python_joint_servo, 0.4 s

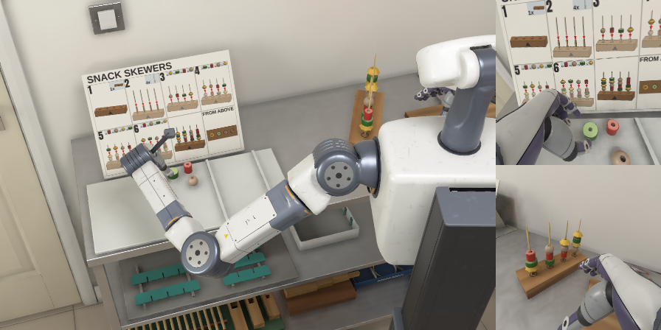R joints 74 56 -85 115 -117 36 -124, 535 -93 153, -3 48 -88, 94 32 14, 96, tips 15 -12 123, 21 106 124, 4 106 125, -13 107 122, -28 104 102. L joints -25 49 47 85 77 -60 8, 400 650 58, 30 -41 -86, -81 -59 0, 27, tips 15 -18 124, 15 -77 125, 6 -44 74, -10 -40 66, -21 -39 60. Torso joints 730. Base. Camera -840 372 1261, 72 3 -69, 2 -100 -1
right.servo_j([1.290, 0.980, -1.476, 2.012, -2.050, 0.633, -2.160])
right.gripper.move(0.096)
right.move_thumb(0.015, -0.012, 0.123)
right.move_index(0.021, 0.106, 0.124)
right.move_middle(0.004, 0.106, 0.125)
right.move_ring(-0.013, 0.107, 0.122)
right.move_little(-0.028, 0.104, 0.102)
left.servo_j([-0.437, 0.854, 0.815, 1.485, 1.348, -1.041, 0.142])
left.gripper.move(0.027)
left.move_thumb(0.015, -0.018, 0.124)
left.move_index(0.015, -0.077, 0.125)
left.move_middle(0.006, -0.044, 0.074)
left.move_ring(-0.010, -0.040, 0.066)
left.move_little(-0.021, -0.039, 0.060)
torso.move(0.730)
base.move(0.000, 0.000, 0.000)

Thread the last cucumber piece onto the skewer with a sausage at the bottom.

left.servo_j([-0.428, 0.842, 0.792, 1.484, 1.338, -1.023, 0.140])
left.move_thumb(0.015, -0.019, 0.124)
left.move_ring(-0.010, -0.040, 0.065)
left.move_little(-0.022, -0.040, 0.059)
